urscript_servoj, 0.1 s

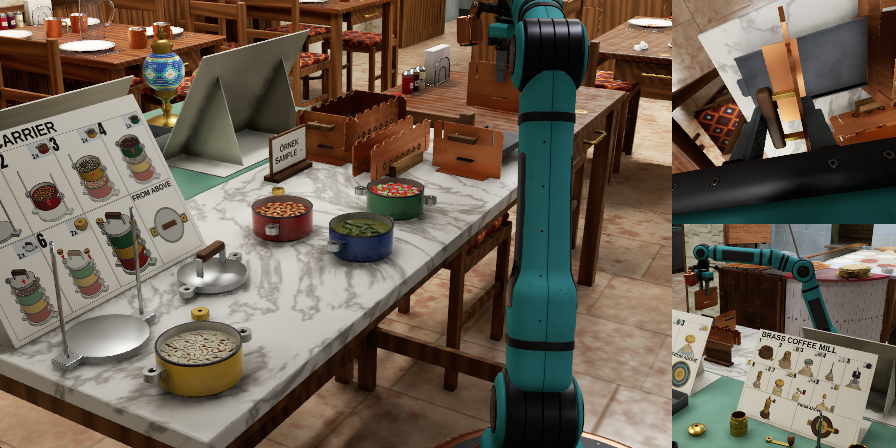R joints 64 16 71 0 93 -57, 398 -675 196, 0 0 -100, 12 99 0, 37. Camera -263 1202 621, 47 -80 -38, -86 -51 0
servoj([1.1105, 0.2765, 1.2419, 0.0072, 1.6207, -0.9883])
rq_move(169)

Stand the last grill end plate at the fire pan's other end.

servoj([1.1477, 0.3902, 1.0955, 0.0067, 1.6550, -1.0515])
rq_move(192)
